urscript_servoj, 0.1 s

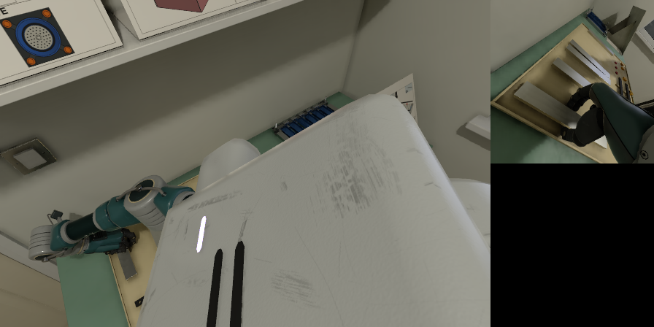R joints 67 25 -83 38 -114 106 -22, 581 -313 872, 0 0 -100, -81 -59 0, 40, tips 15 19 125, 24 74 125, 6 74 126, -10 40 66, -21 39 60. Torso joints 792. Base. Camera 107 2 1649, 8 -65 -76, -100 -5 -7
servoj([1.1743, 0.4322, -1.4557, 0.6609, -1.9952, 1.8493, -0.3815])
rq_move(149)
set_thumb([0.015, 0.019, 0.125])
set_index([0.024, 0.074, 0.125])
set_middle([0.006, 0.074, 0.126])
set_ring([-0.010, 0.040, 0.066])
set_little([-0.021, 0.039, 0.060])
set_torso([0.792])
set_base([0.000, 0.000, 0.0000])

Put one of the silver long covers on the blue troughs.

servoj([1.1742, 0.4327, -1.4558, 0.6625, -1.9952, 1.8496, -0.3803])
rq_move(157)
set_thumb([0.015, 0.023, 0.125])
set_index([0.024, 0.072, 0.125])
set_middle([0.006, 0.070, 0.126])
set_base([0.000, 0.000, 0.0001])
